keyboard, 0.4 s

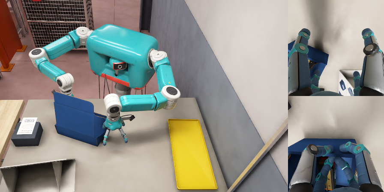R -381 990 856, -6 99 -15, 91 12 40, 10, tips 0 -17 121, 19 0 121, 0 7 108, -7 0 122. L -87 902 646, 1 100 -1, 83 -1 -56, 126, tips 0 73 123, 72 0 124, 0 -68 126, -72 0 123. Base. Camera 1061, 5 70 72, 100 -7 0

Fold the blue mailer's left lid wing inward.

R> x10 L> a34 r2 w42 q14 middle 0 -4 -2
